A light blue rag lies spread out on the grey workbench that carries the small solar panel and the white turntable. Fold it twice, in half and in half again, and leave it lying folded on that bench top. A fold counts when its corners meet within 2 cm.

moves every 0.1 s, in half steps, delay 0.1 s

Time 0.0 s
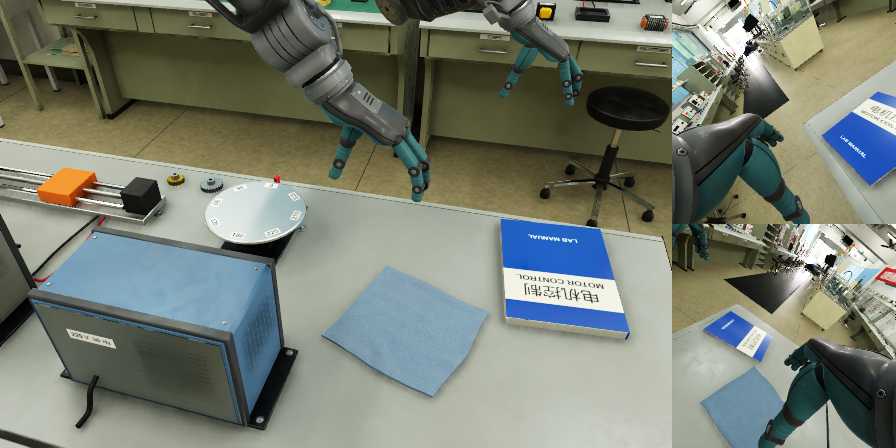C539 R510605405500600501596501470096t515488623i521606624m504606625r487607622e430489393 L592612483500600500404500529096t515512623i521394624m504394625r487393622e538593572

hold
B500500498
B502500493
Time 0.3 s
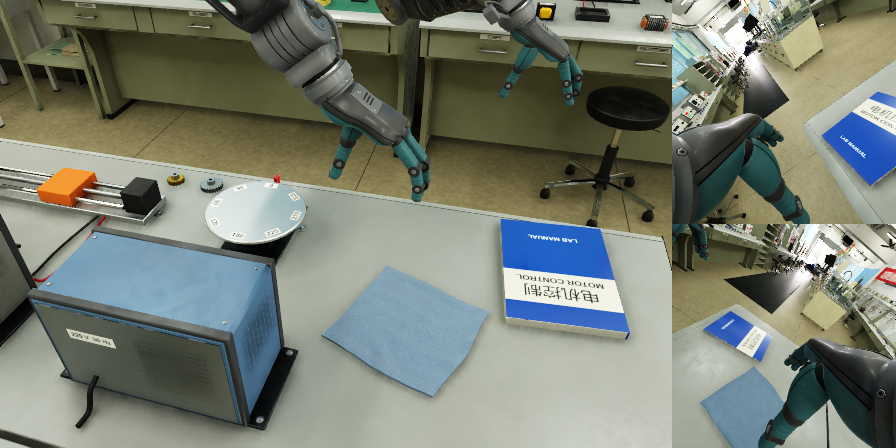C539 R510605405500600501595501470096t515488623i521606624m504606625r487607622e430489393 L592612483500600500404500529096t515512623i521394624m504394625r487393622e538593572

B504500487
B506500480
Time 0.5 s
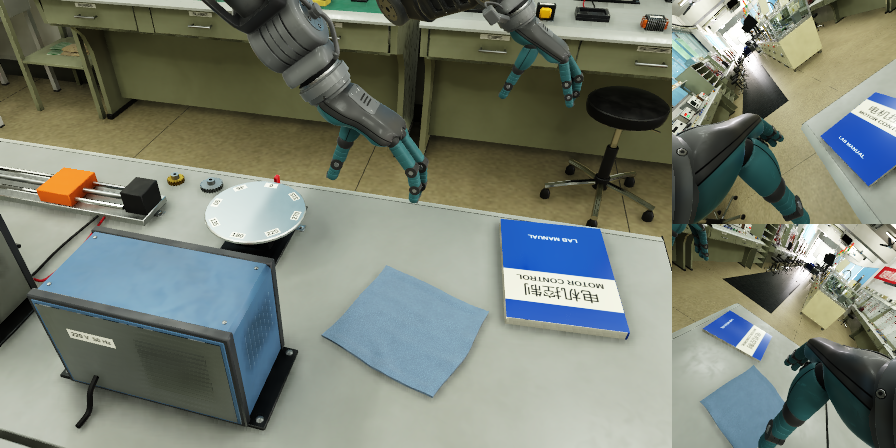C539 R509605405500600501595501469096t515488623i521606624m504606625r487607622e429489394 L591612481500600500405500530096t515512623i521394624m504394625r487393622e538593571

B508500472
B510500465
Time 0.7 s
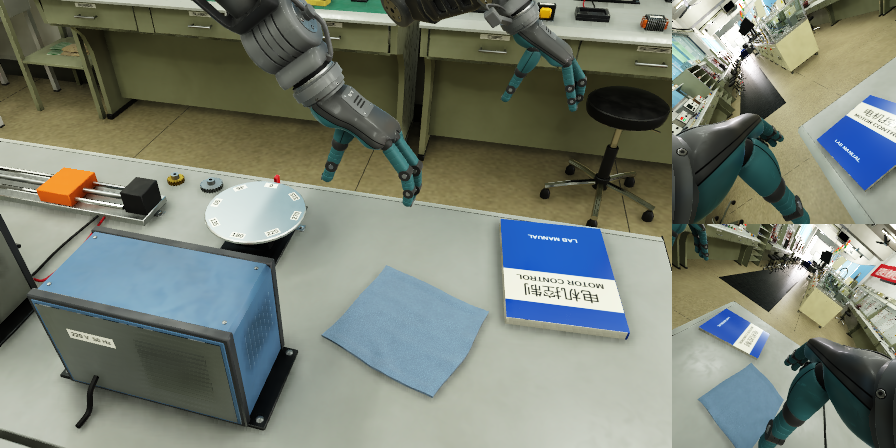C539 R506605402500600501594501465096t515488623i521606624m504606625r487607622e425489395 L591612475500600500406500535096t515512623i521394624m504394625r487393622e543593567

B512501459
B514502454
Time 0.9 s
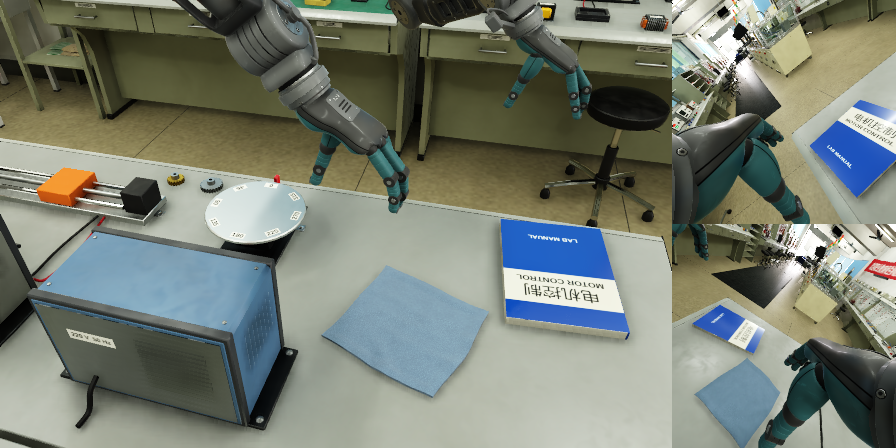C539 R501604399500600501591500460096t515488623i521606624m504606625r487607622e419489397 L591612467500600500408500540096t515512623i521394624m504394625r487393622e547593562

B516502448
B518502442
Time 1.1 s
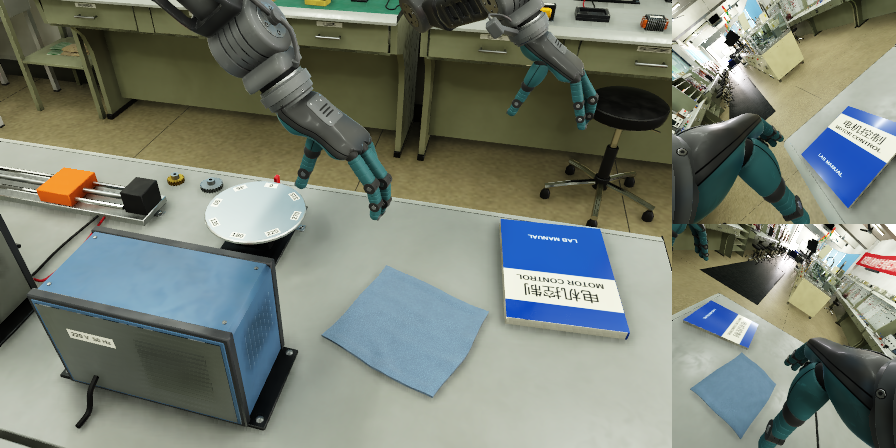C539 R495605397500600501588500453096t515488623i521606624m504606625r487607622e413489400 L590612458500600500412500547096t515512623i521394624m504394625r487393622e553593555

B520504437
B522506432
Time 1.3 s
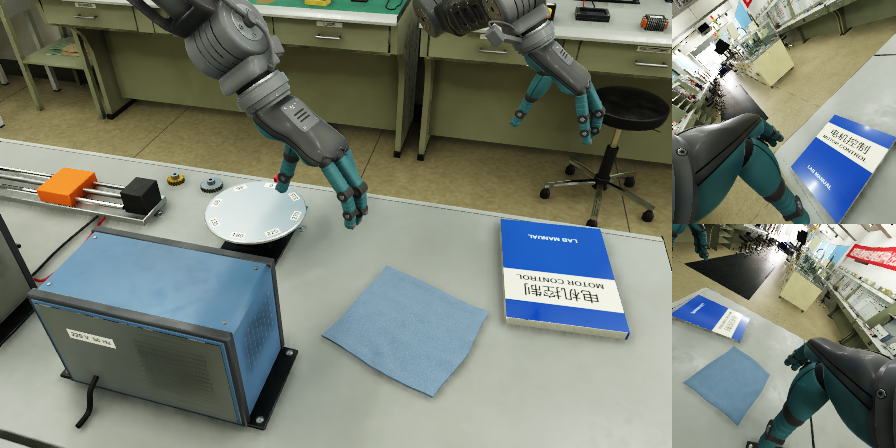C539 R489604394500600501585500447096t515488623i521606624m504606625r487607622e410489402 L588612448500600500415500553096t515512623i521394624m504394625r487393622e556593551

B524507428
B526508424
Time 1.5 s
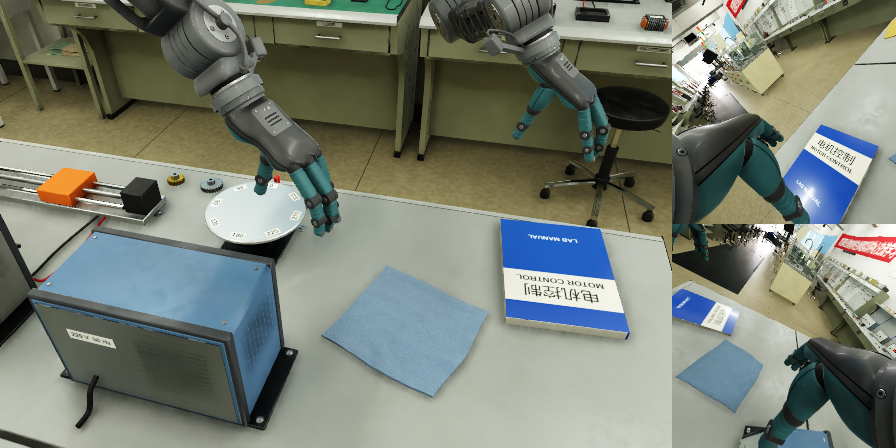C539 R479605392500600501577500437096t515488623i521606624m504606625r487607622e400489411 L584612433500600500422500563096t515512623i521394624m504394625r487393622e567593536

B527511421
B527514418
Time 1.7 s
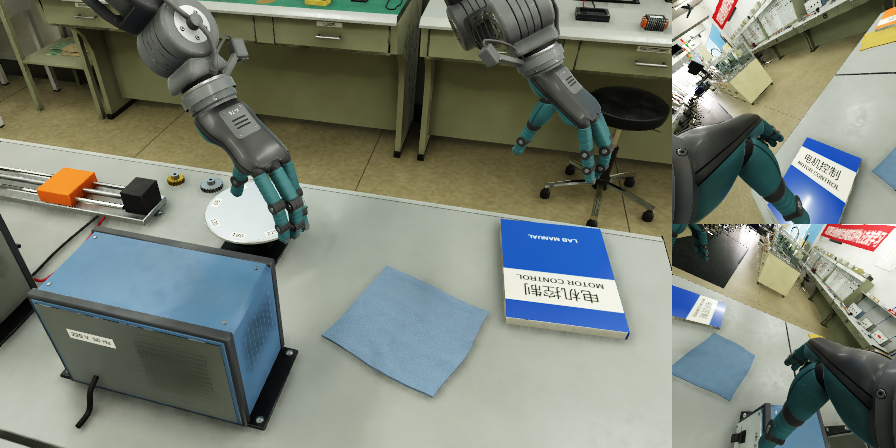C539 R472604390500600501572500430096t515488623i521606624m504606625r487607622e397489415 L580612423500600500428500570096t515512623i521394624m504394625r487393622e571593530

B527515416
B528517414
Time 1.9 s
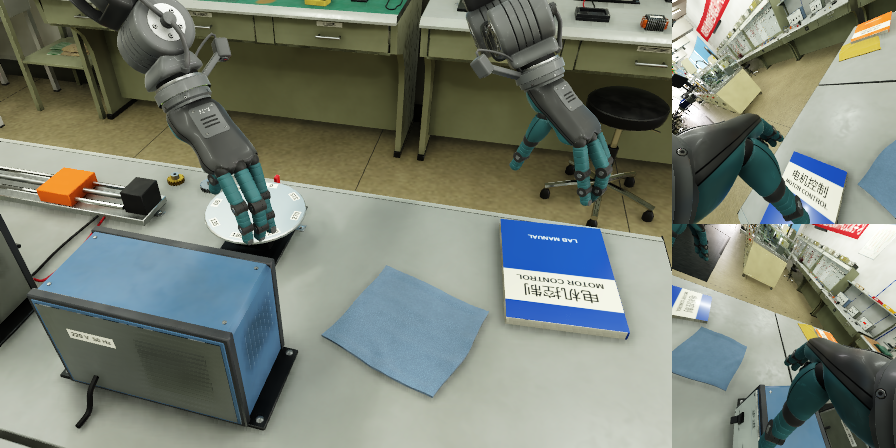C539 R464605392500600501563500422096t515488623i521606624m504606625r487607622e391489424 L575612411500600500437500578096t515512623i521394624m504394625r487393622e578593517

B527520413
B526522412
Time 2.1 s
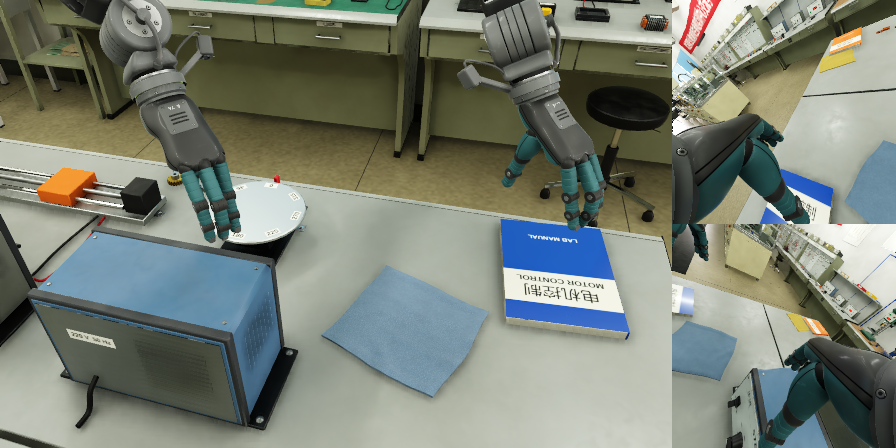C539 R452604395500600501549500413096t515488623i521606624m504606625r487607622e385489442 L565612396500600500450500587096t515512623i521394624m504394625r487393622e586593498

B525523412
B523524413
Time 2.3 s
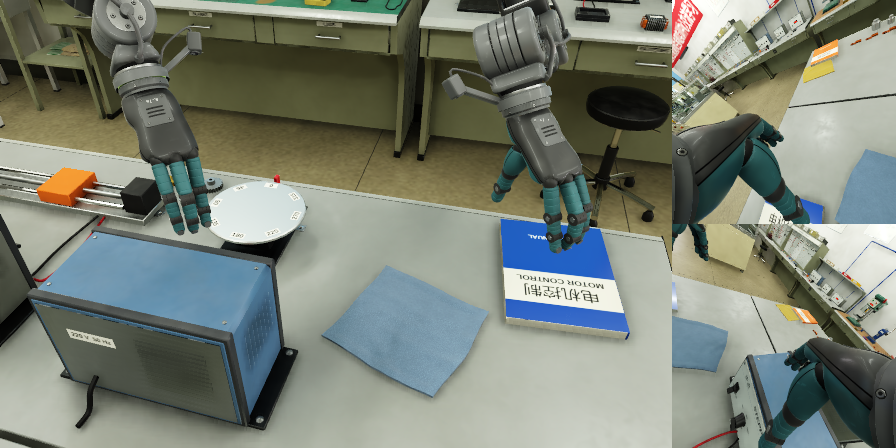C539 R444605400500600501538500407096t515488623i521606624m504606625r487607622e384489455 L556612386500600500462500592096t515512623i521394624m504394625r487393622e591593484

B520525415
B518526416
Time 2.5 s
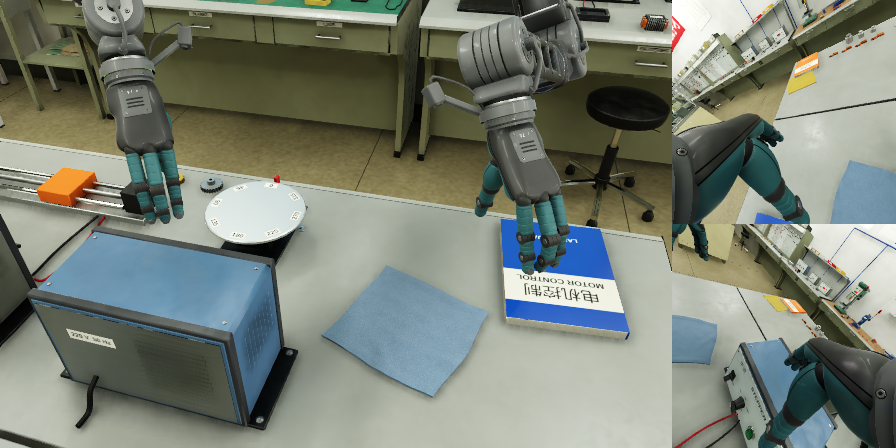C539 R438604407501600500526500403096t515488623i521606624m504606625r487607622e385489469 L547612379500600500474500597096t515512623i521394624m504394625r487393622e593593472

B516526418
B514525421
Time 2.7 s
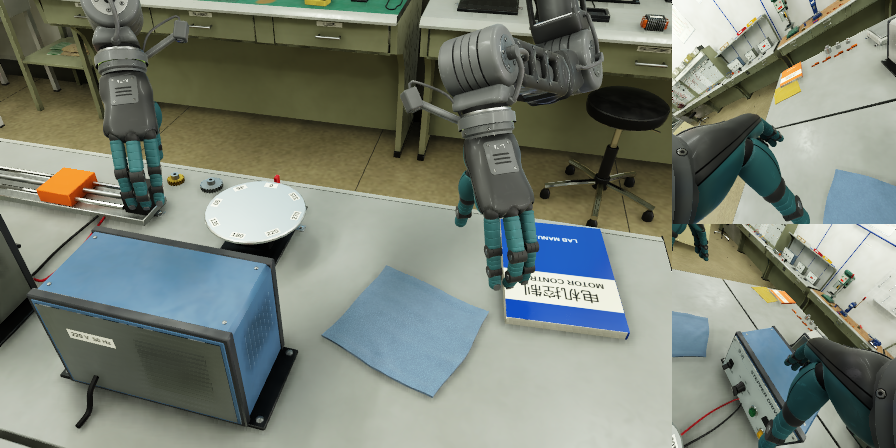C539 R433605413501600501517500401096t515488623i521606624m504606625r487607622e386489476 L539612375500600500483500599096t515512623i521394624m504394625r487393622e594593466

B512524424
B509523428
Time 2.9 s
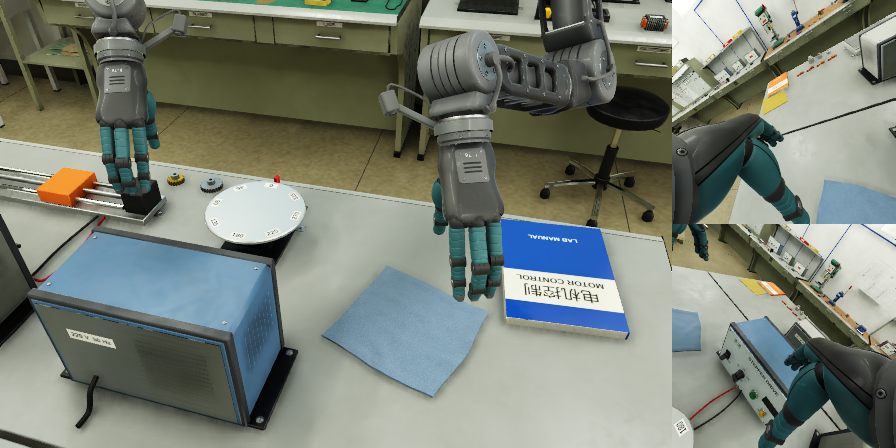C539 R428604423501600500503500400096t515488623i521606624m504606625r487607622e391489496 L527612371500600500497500600096t515512623i521394624m504394625r487393622e594593451

B507522432
B506520437
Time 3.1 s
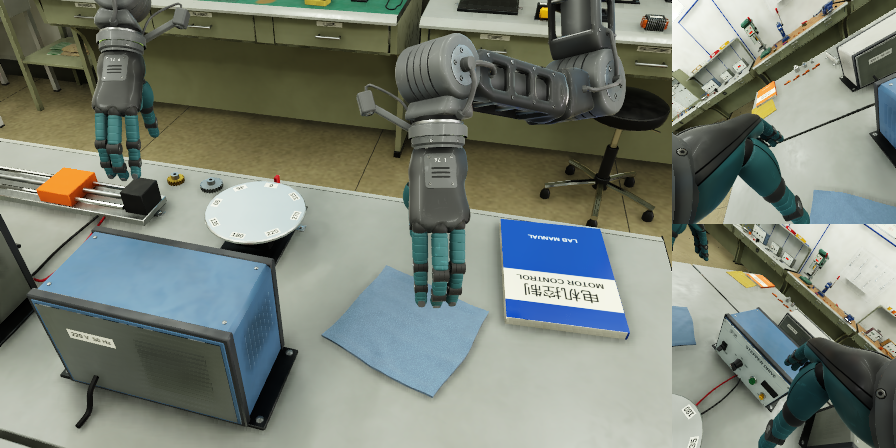C539 R425605432501600500492500400096t515488623i521606624m504606625r487607622e395489508 L519612370500600500507500600096t515512623i521394624m504394625r487393622e593593443

B504518442
B502516448
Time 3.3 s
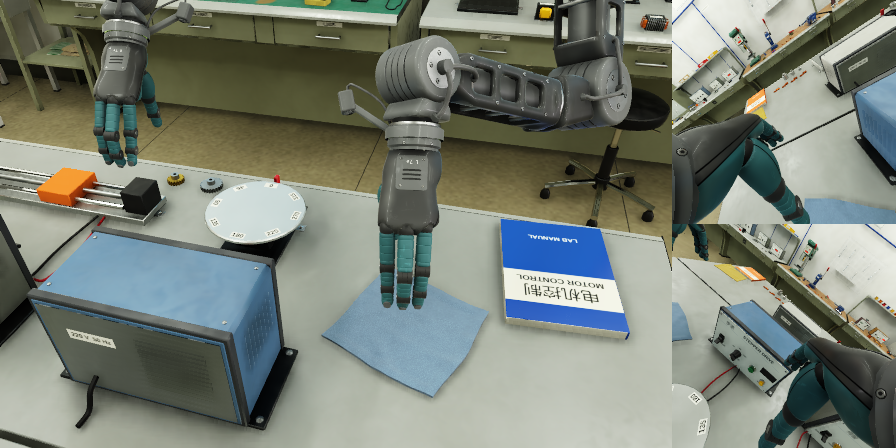C539 R423605438501600500486500401096t515488623i521606624m504606625r487607622e398489514 L513612370500600500514500599096t515512623i521394624m504394625r487393622e592593439

B502514453
B502512459
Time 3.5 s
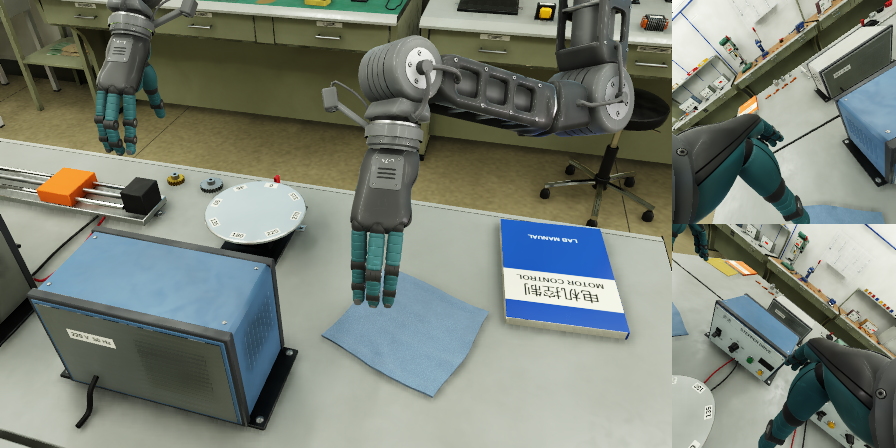C539 R422605446501600500478501402096t515488623i521606624m504606625r487607622e402489524 L506612372500600500521500598096t515512623i521394624m504394625r487393622e591593434

B501510466
B500508473
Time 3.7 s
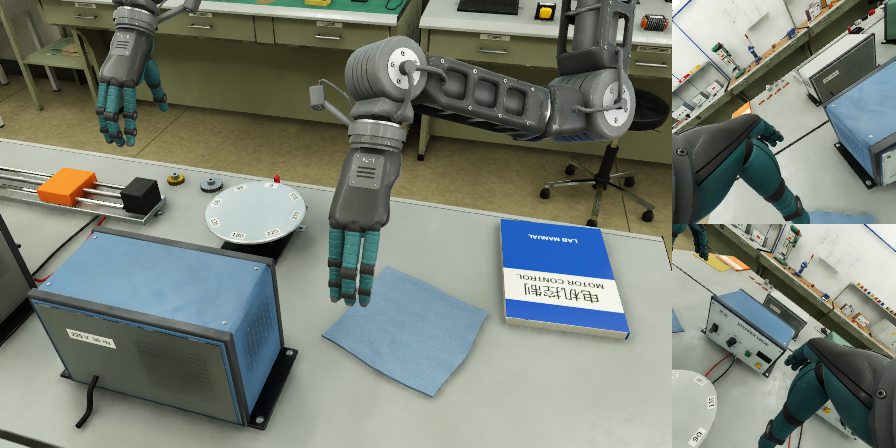C539 R421604453501600500472500404096t515488623i521606624m504606625r487607622e408489534 L500612373500600500528500596096t515512623i521394624m504394625r487393622e588593428

B500506480
B500503486
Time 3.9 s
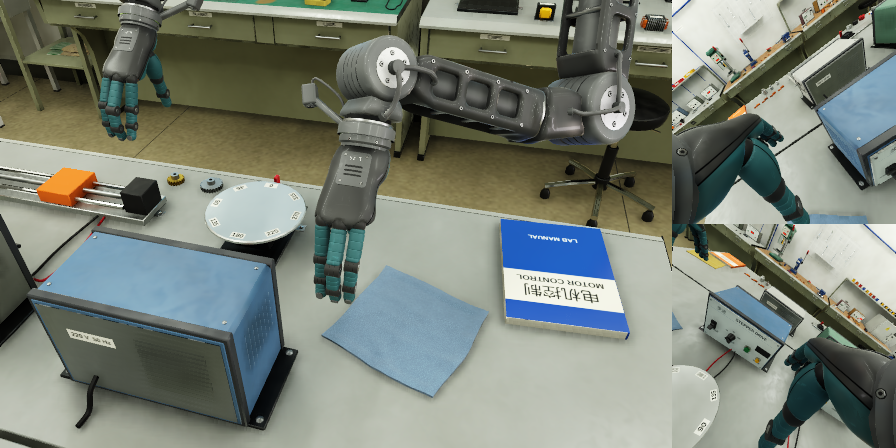C539 R421605457501600500469500405096t515488623i521606624m504606625r487607622e410489537 L497612374500600500531500595096t515512623i521394624m504394625r487393622e587593426

hold
hold
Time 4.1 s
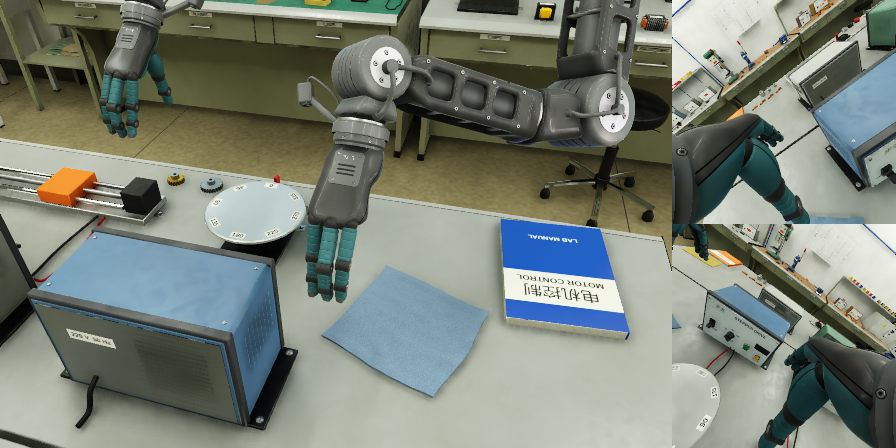C539 R421605458501600500468501405096t515488623i521606624m504606625r487607622e411489539 L496612374500600500532500595096t515512623i521394624m504394625r487393622e586593426

hold
hold
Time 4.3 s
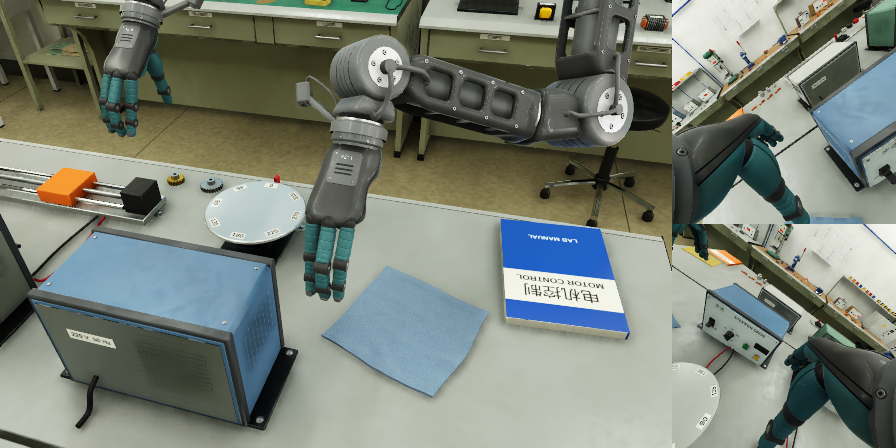C539 R420605458501600500468501405096t515488623i521606624m504606625r487607622e411489539 L496612374500600500532500595096t515512623i521394624m504394625r487393622e586593426

hold
R513512482t500502501i500498501m500498500r500498500 L509506504500504500500t500498501i500502501m500502500r500502500e520498494
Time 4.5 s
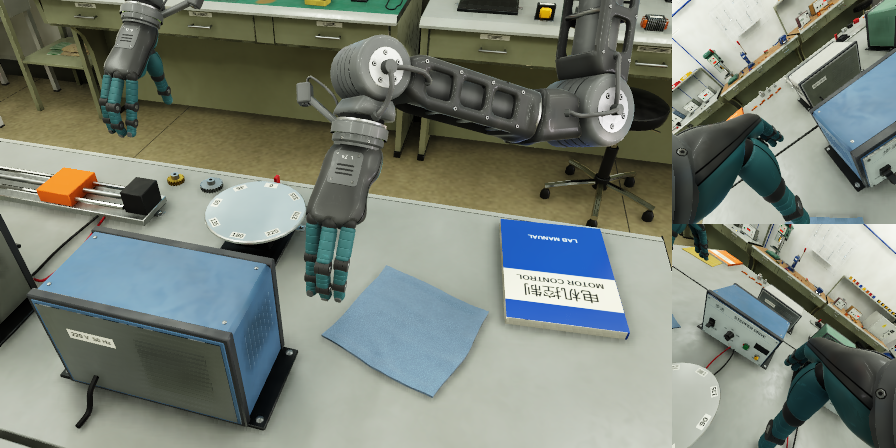C539 R421605458501600500468501405096t515488623i521606624m504606625r487607622e411489539 L496612374500600500532500595096t515512623i521394624m504394625r487393622e586593426

R528524462t500512501i500488501m500488500r500488500 L522512510500506500500t500489501i500512501m500512500r500512500e537500495
R546538442t500511501m500488500 L537520515500510500500r500512500
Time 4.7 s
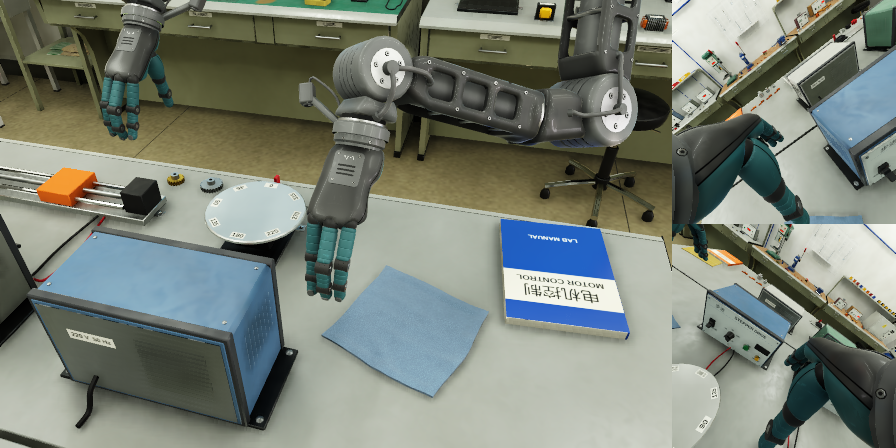C539 R423607454501600500468501405095t515492624i521601625m504603625r488603622e408494536 L498613375500600500534501594095t515508624i521399625m504398625r488397622e590593425

R555546432500502500500t500513500i500488500m500488500r500489500 L543526522499512502500t500487500i500512500m500512500r500512500
R563548432t500511500i500489500m500488500r500488500 L549530522499514502500t500488500i500511500m500512500r500512500
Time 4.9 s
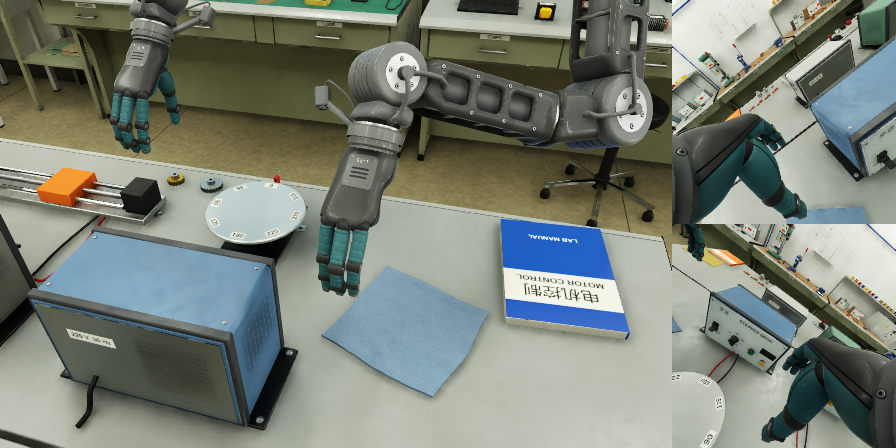C539 R427610449501600500468501405080t515499624i521594625m504595625r487596622e405499534 L501615377500600499537501593081t515502624i521406625m504405625r488404622e593593425

R569546435497502501500t500513500i500488500m500488500r500488500 L553532524499516502500t500487500i500512500m500512500r500512500
R578542439t500514500i500489500m500488500r500488500 L555534525500516500500t500486500i500511500m500512500r500512500
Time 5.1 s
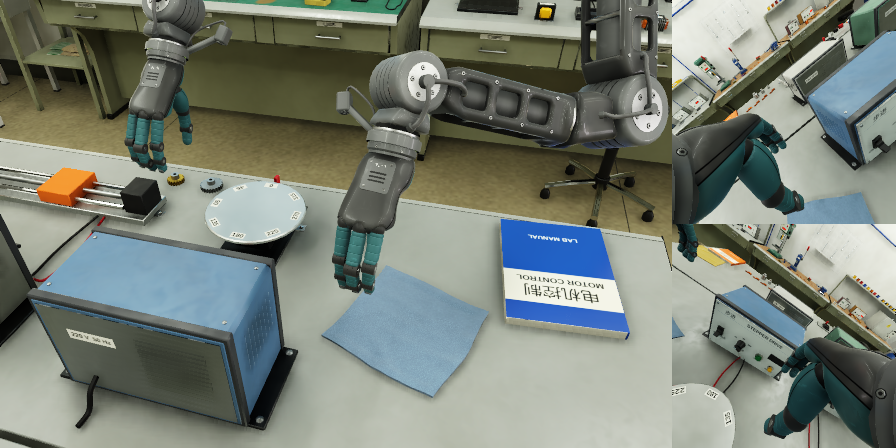C539 R435616440500600500467500406062t515508624i521585626m504586625r488586622e399526532 L508619379499600499543502590062t515492624i521415626m504414625r488414622e604595429

R586540446t500512500i500489500m500488500r500488500 L557534525498516499500t500488500i500511500m500512500r500512500
R596532453t500510500i500488500m500488500r500488500 L557534525497516501500t500490500i500512500m500512500r500512500
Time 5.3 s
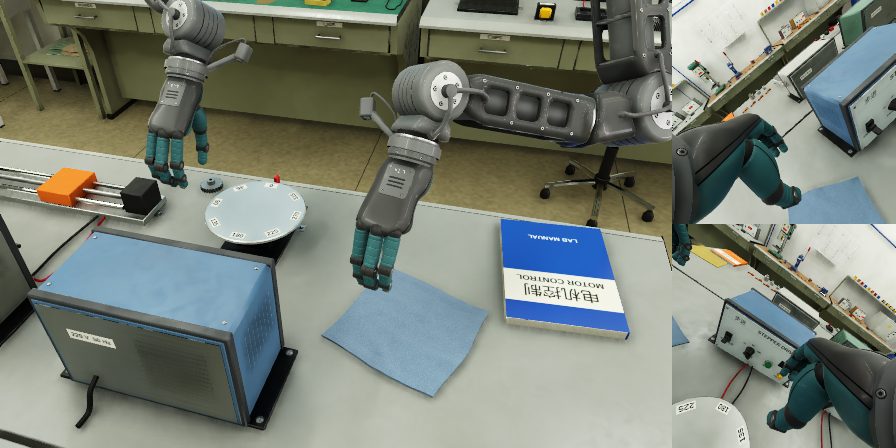C539 R444621434500600499467499406047t515516624i521578626m504579625r488579622e402547530 L514623382499600498549502587047t515484624i521422626m504421625r488421622e612595431

R602528463497502501500t500509500i500495500m500493500r500493500 L557534525499518502500t500491500i500505500m500507500r500505500
R608524470t500502500i500495500m500495500r500495500e561630453 L557534525499518502500t500498500i500505500m500505500r500505500
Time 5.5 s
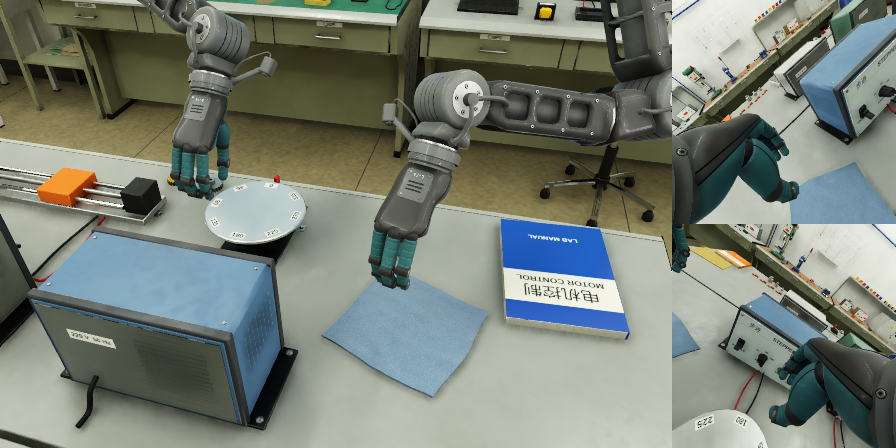C539 R454624430500600499466499406035t515522624i521572626m504572625r488572622e408563526 L520626385498600498554503584035t515479624i521428626m504428625r488427622e620594434

R609522477t500503500i500497500m500497500r500497500e565610448 L557534524499516502500t500498500i500503500m500503500r500503500
R608520480t500502499i500496499 L557534525500516500500t500498499i500504499
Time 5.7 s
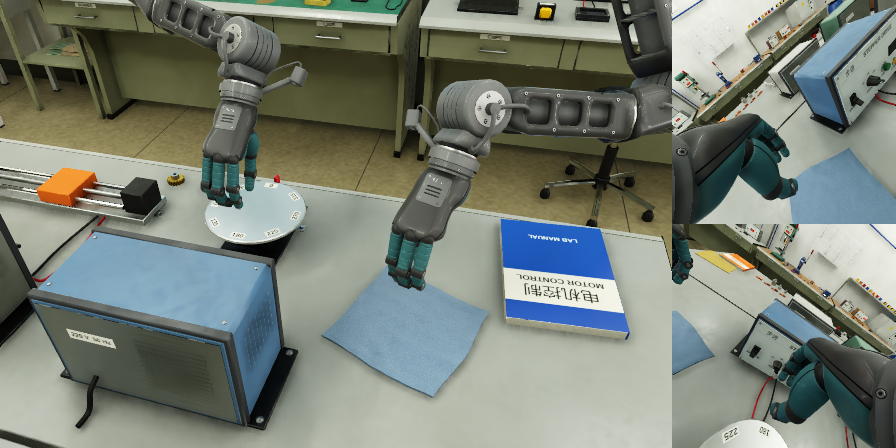C539 R463625427500600498466498406033t515523624i521571626m504571625r488571622e411570523 L524629387498600497558504581033t515477624i521429626m504429625r488428622e624593435

R608522485499502502500t501512498i500492499m500496499 L557534525500516500500t501488497i500508498m500504499
R608526489t500502500i500498500m500499500 L557536525499516502500t500498500i500502500m500501500
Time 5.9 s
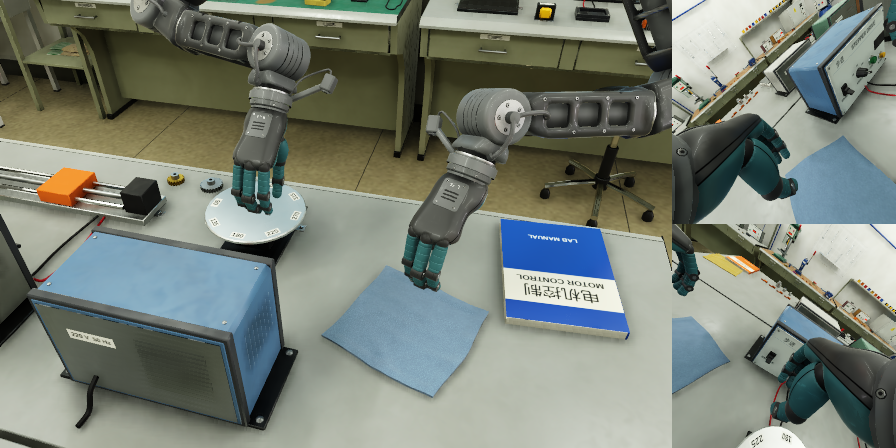C539 R474628425500600498465498406029t515525624i521568625m504569625r488570622e418580518 L530633389498600497563504578029t515476624i521432625m504431625r488430622e632591437

R607530496497502501500t500498501i500502501 L557536525499516502500t500492499i500504499m500503499
R603536505 L554538526499516502500t499505501i500496501m500499500
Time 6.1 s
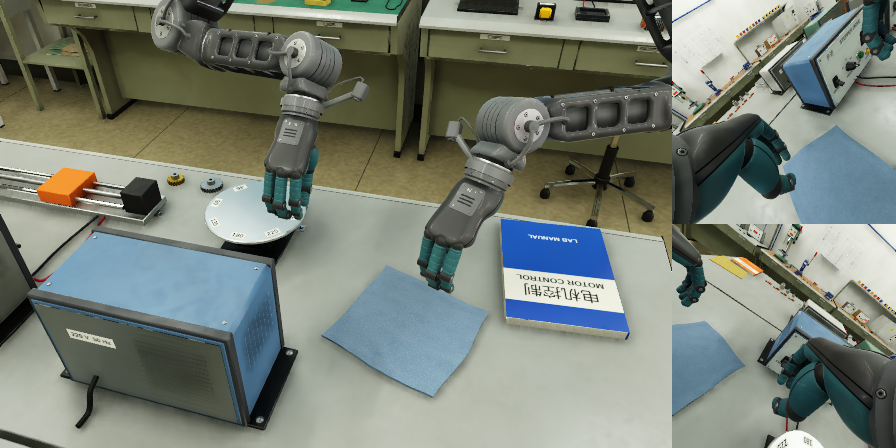C539 R485630424499600497465497407022t515529624i521565625m504568625r488569622e427589513 L536636392497600497567505574023t516471623i521435625m504432625r488430622e639588440

R603542511497502501500m500501500e574544481 L550540525499516502500
R598548516e570536485 L549544522500514500500t500505501
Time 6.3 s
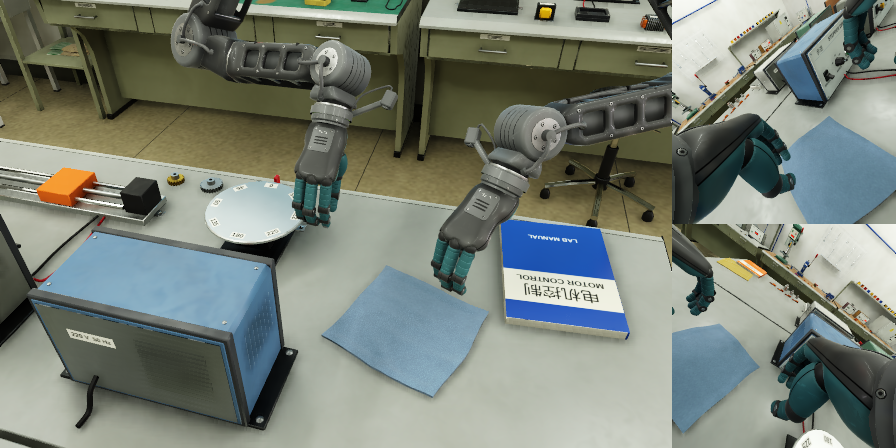C539 R496634425499600496464496407028t515525625i521568626m504568625r488569622e436595511 L541640395496600496571505570023t515471623i521434625m504433625r488430622e645584442

R593554518497502501500e569532492 L546548521500514500500
R585564516e566528495 L538550517500510500500
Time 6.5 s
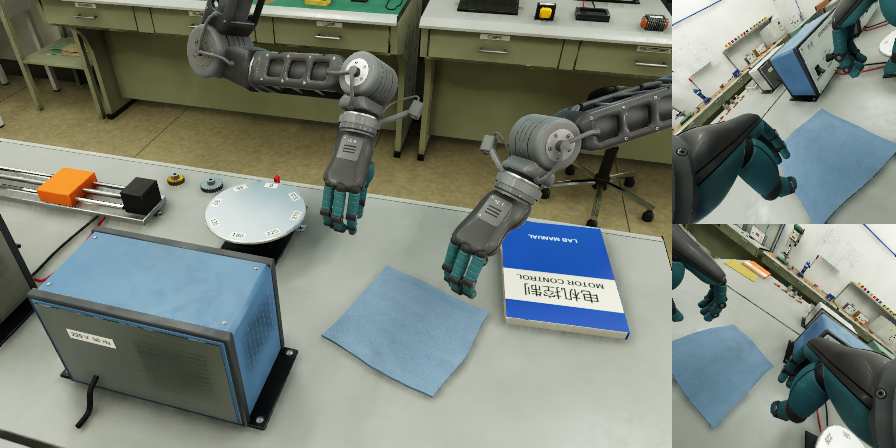C539 R507640426498600496463495407029t515525625i521569626m504569625r488569622e443599509 L547645397496600496575505566028t515475624i521432625m504432625r488430622e650580443

R578570511e562522493 L530546516499508502500
R559562500 L522538510
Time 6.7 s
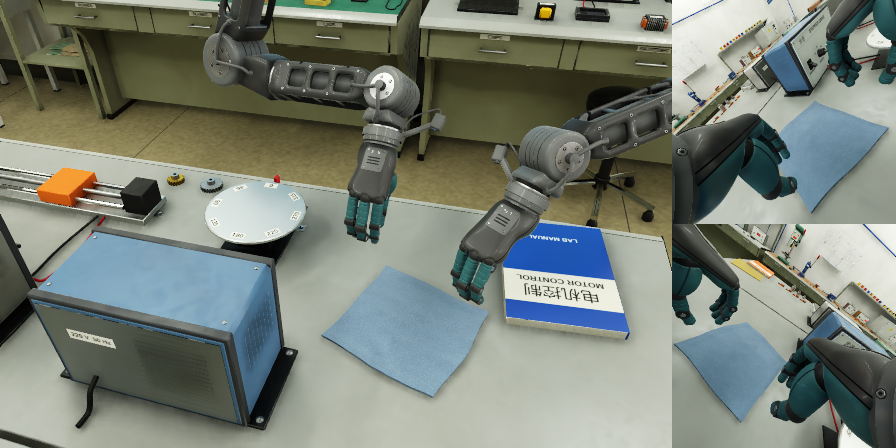C539 R517649428498600495463495407029t515525625i521569626m504569625r488569622e454603507 L551651399495600496578506563028t515475624i521432625m504432625r488430622e654577445

R542550495498500499500 L513528506500504500500
R520530496 L505516502
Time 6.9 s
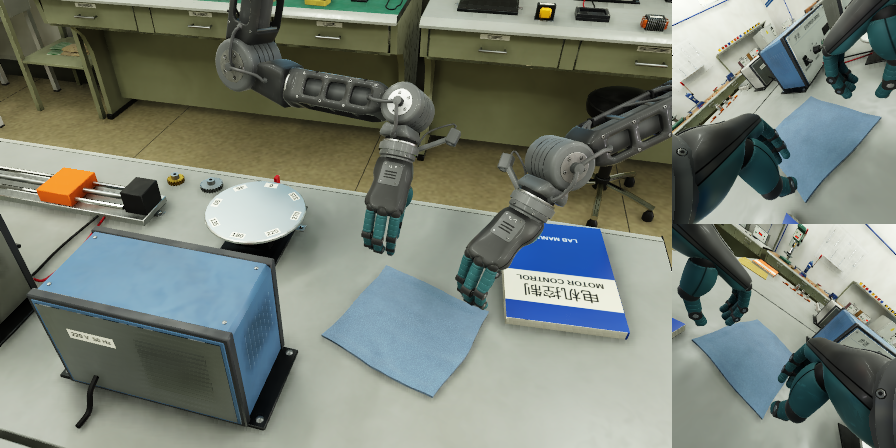C539 R522654427498600495463494407029t515525625i521569626m504569625r488569622e458604506 L553655400495600496579506562028t515475624i521432625m504432625r488430622e654577446

hold
hold
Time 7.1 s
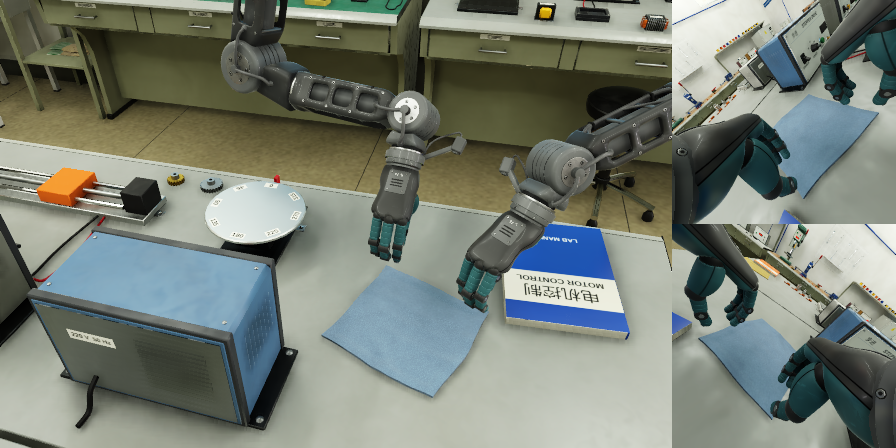C539 R523655427498600494463494407029t515525625i521569626m504569625r488569622e459605506 L553655400495600496579506561028t515475624i521432625m504432625r488430622e654577446

R499500502
R500502500 L501502498
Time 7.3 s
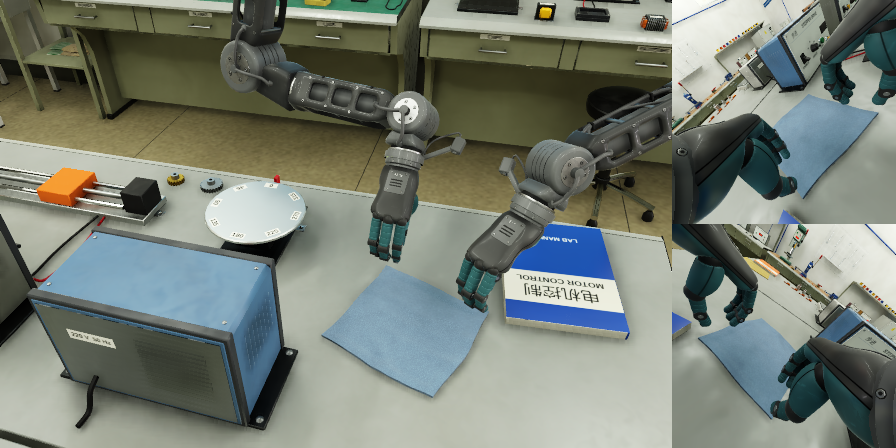C539 R523655427498600494463494407029t515525625i521569626m504569625r488569622e459605506 L553655400495600496579506561028t515475624i521432625m504432625r488430622e654577446

R494520499 L502522501
R485542500 L503544503
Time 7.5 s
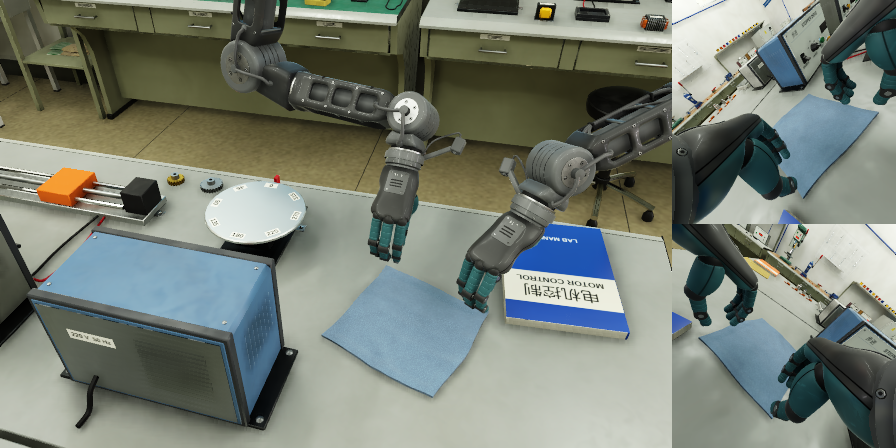C539 R523656427498600494463494407029t515525625i521569626m504569625r488569622e459605507 L553656399495600496579506561028t515475624i521432625m504432625r488430622e654577446

R484552502 L504554506
R491550500 L503548503
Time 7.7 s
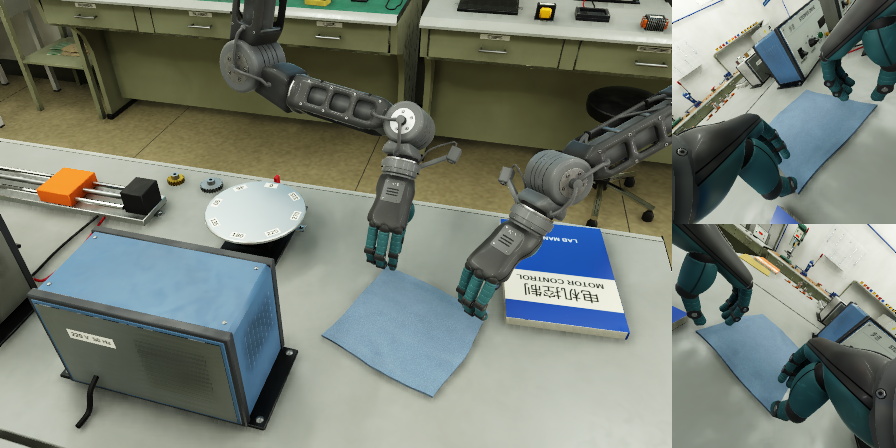C539 R521663427498600495463494407029t515525625i521569626m504569625r488569622e458604507 L553663400495600497579506561028t515475624i521432625m504432625r488430622e652580447

R497532497500502500500 L504532502
R499516497 L502516501
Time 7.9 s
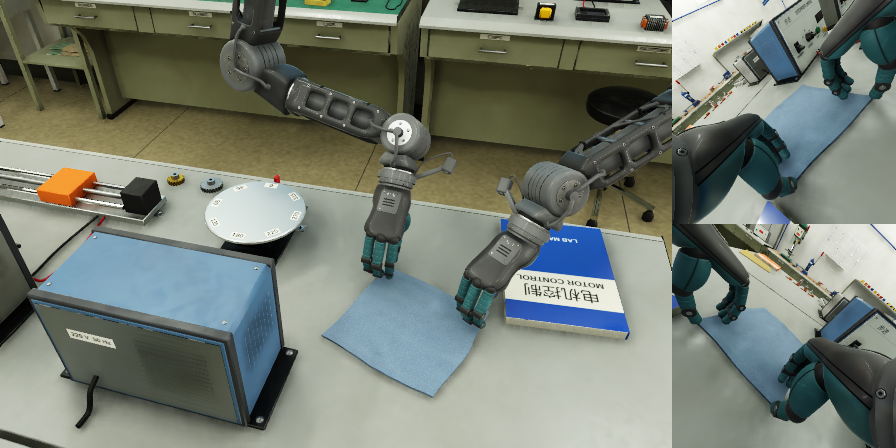C539 R520667427498600495462494407029t515525625i521569626m504569625r488569622e459605508 L554667400495600496579506561028t515475624i521432625m504432625r488430622e651581448

R500506500 L500506500
R499506502 L500504500500498500500
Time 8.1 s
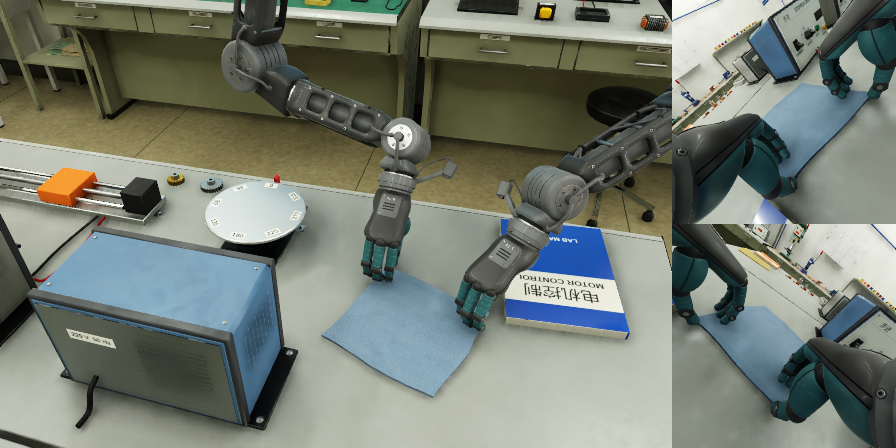C539 R520667427498600495462494408029t515525625i521569626m504569625r488569622e459605507 L554667400495600496579506561028t515475624i521432625m504432625r488430622e651581448

R500506500 L500506500m500499501
R500506500 L500504500
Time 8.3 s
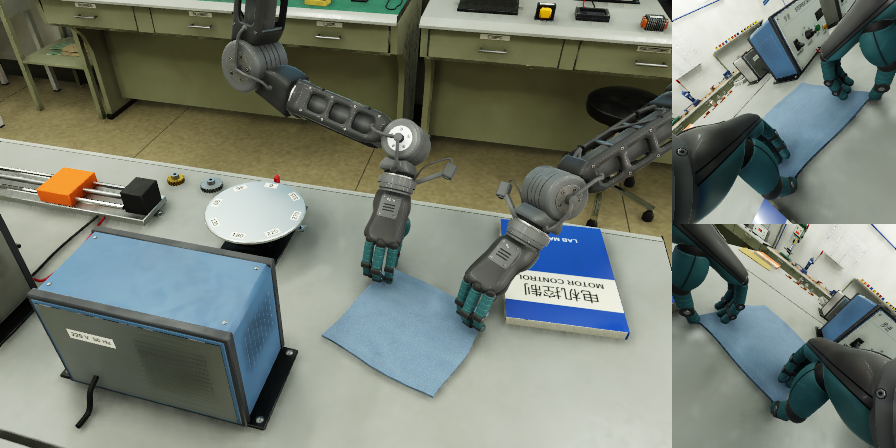C539 R520668427498600494462494408029t515525625i521569626m504569625r488569622e459605508 L554667400495600496578506562028t515475624i521432625m504432625r488430622e651582449

Ri500500499
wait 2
Rt501501500 Li500499500
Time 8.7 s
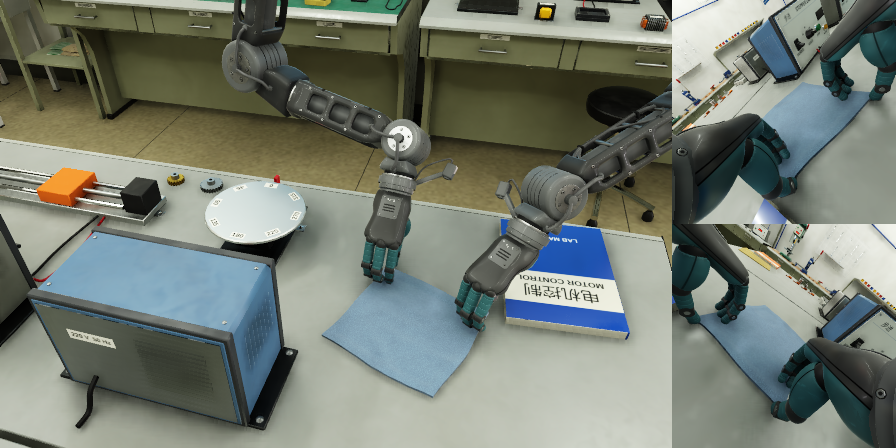C539 R520668427498600495462494408029t514525624i521569625m504569625r488569622e459605507 L554667400495600496578506562029t515475624i521431625m504432625r488430622e651582449

Lm500498500
Lt500500501m500498501
Rt501505500i500497501m500496501r500495500 Lt500496500i500504500m500504500r500505500
R496504498m500495500 L498504499t500495500
R495504496t501506500i500496500m500495500r500495500 L497504497t500494500i500505500m500505500r500505500
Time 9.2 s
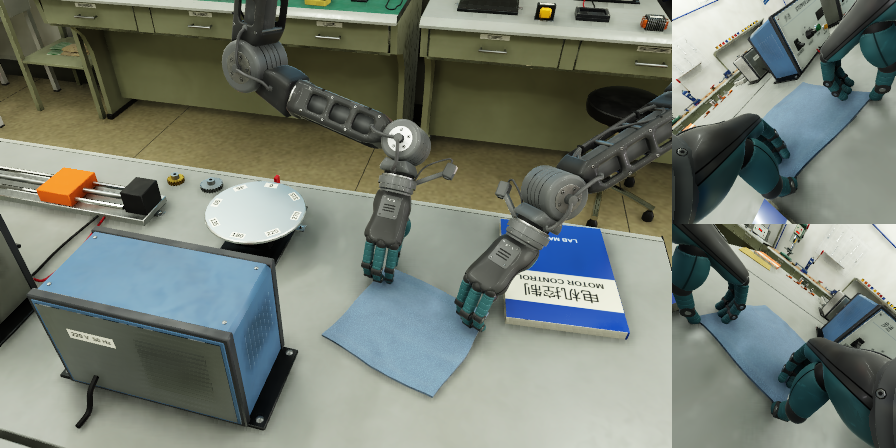C539 R520668427498600495462494408027t514526625i521568626m504567626r488567622e459605507 L554667400495600496578506562027t515475625i521433625m504433625r488433622e650582449

R496504494t500505500i500494500m500494500r500495500 L494504495t500495500i500505500m500505500r500505500
R496504494t500505500i500494500m500495500r500495500 L494504495t500495500i500504500m500504500r500505500
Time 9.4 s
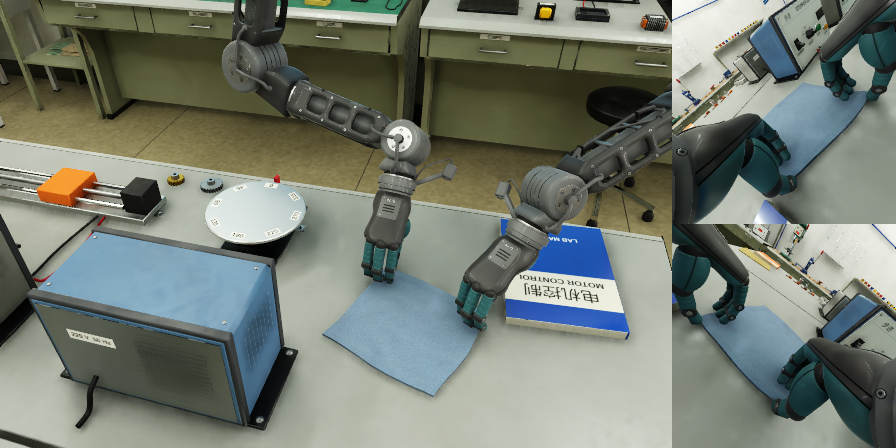C539 R520668426498600495462494408021t515529625i521565626m504564625r488565622e459605507 L553667400495600496578506562021t515472625i521435625m504436625r488435622e650582448

R494504493t500505500i500495500m500495500r500494500 L494504495t500495500i500505500m500504500r500505500
R495504496t500505500i500494500m500495500r500494500 L495504498t500494499i500504500m500504500r500505500
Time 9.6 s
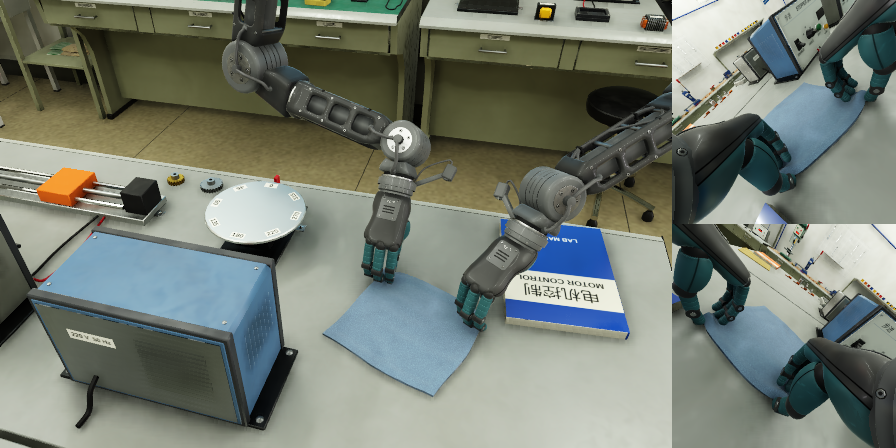C539 R520668425498600494462494408015t515531625i521562626m504561625r488561622e459605507 L553667399495600496578506562016t515470625i521439625m504439625r488438622e650582448

R495504496t500505500i500494500m500496500r500494500 L495504498t500494500i500504501m500504501r500505500
R495504496t500506500i500494500m500495500r500494500 L494504495t500495500i500504500m500504501r500505500
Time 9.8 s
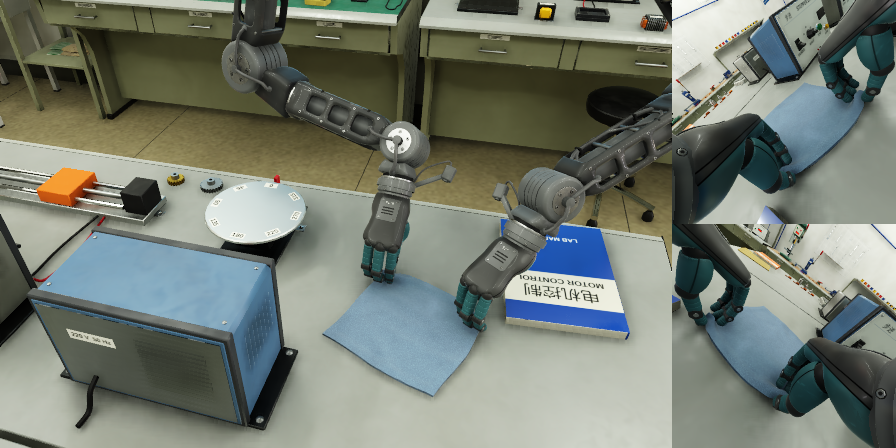C539 R520668425498600494462494408008t515534625i521558626m504557625r488557622e459605506 L552667399495600496578506562009t515466624i521442625m504442625r488442622e649583448

R494506493t500507499i500493499m500495500r500494500 L494504495t500495500i500505500m500504501r500506500
Rt500508499i500493499m500495500r500494500 L495504496t500493499i500506499m500504500r500506500
